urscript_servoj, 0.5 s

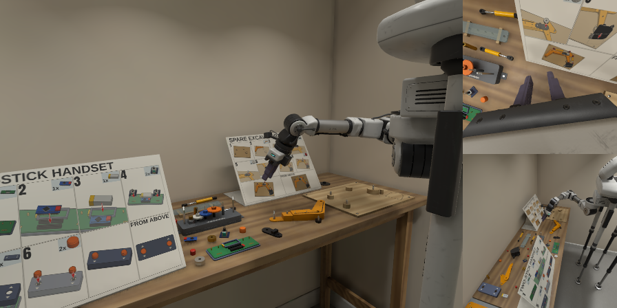R joints 55 94 -81 128 -103 74 49, 706 109 125, 43 22 -87, 45 -89 0, 30. Torso joints 617. Base. Camera -87 680 379, 87 -46 -17, -47 -88 -3
servoj([0.9614, 1.6431, -1.4215, 2.2299, -1.7926, 1.2952, 0.8478])
rq_move(185)
set_torso([0.617])
set_base([0.000, 0.000, 0.0000])

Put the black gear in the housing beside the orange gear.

servoj([1.2838, 1.5949, -1.4106, 2.1665, -1.7088, 1.2611, 0.5484])
